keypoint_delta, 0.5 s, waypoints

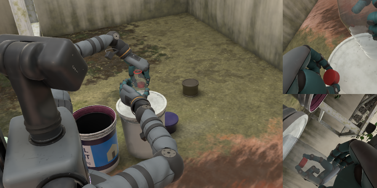R -62 589 1008, 37 9 93, -93 1 37, 51, tips 14 14 124, 20 80 125, 4 80 125, -13 80 121, -27 78 109. L -58 637 1132, 0 100 0, -96 0 27, 15, tips 16 -28 124, 16 -69 125, 6 -46 63, -10 -43 56, -22 -41 51. Camera 927, -5 52 86, 100 9 0

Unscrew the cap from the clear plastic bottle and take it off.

R500501500486501506514501495t503520496i500490499m500495499r501496499l500500500 L498533498514501499486500505t501491498i501509498m500500500r500501501l500500500
